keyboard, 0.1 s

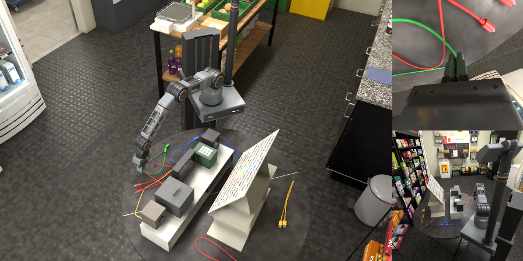R -305 1493 1139, -15 97 -21, -51 -26 -82, 3. Base. Camera 1535, 1 72 70, 100 -1 0

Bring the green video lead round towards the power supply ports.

> f3 x3
